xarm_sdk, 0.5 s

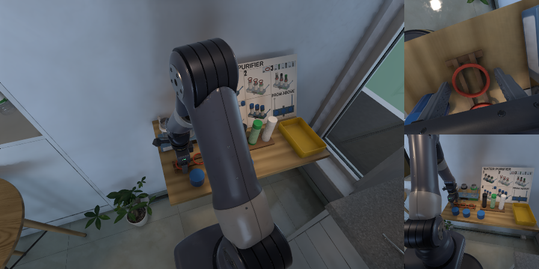R 457 77 21, 0 0 -100, 100 0 0, 74. Base. Head -17 50. Camera 15 131 719, 62 -19 -76, -30 -95 0
arm.set_servo_cartesian([456.8, 76.9, 20.8, 179.9, 0.0, 89.8])
arm.set_gripper_position(572)
base.move(0.0, 0.0, 0.0)
head.move(-17.3, 49.8)

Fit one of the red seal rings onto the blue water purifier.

arm.set_servo_cartesian([456.6, 76.8, 20.8, 179.9, 0.0, 89.8])
arm.set_gripper_position(496)
base.move(0.1, 0.0, 0.0)
